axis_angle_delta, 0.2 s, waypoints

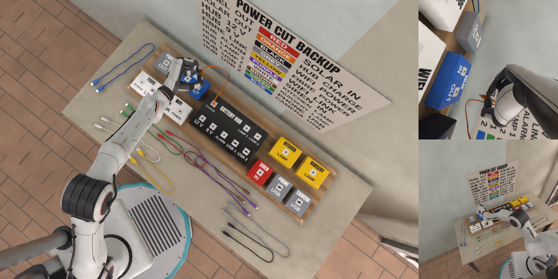R 731 448 139, 87 -24 -44, 28 96 2, 0, tips 24 52 154, 26 78 157, 9 64 89, -14 61 79, -31 59 72. Base. Camera 529 49 1277, 7 13 -99, 86 -51 0

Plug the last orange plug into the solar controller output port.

position: -1.9 -1.1 -1.0; rotation: -0.68 0.36 -0.64 0.3; gripper: 0.0; thumb: 0.1 0.8 -0.4; index: 0.1 -0.7 -0.4; middle: 0.0 0.0 0.0; ring: 0.0 0.0 0.0; little: 0.1 0.0 0.0
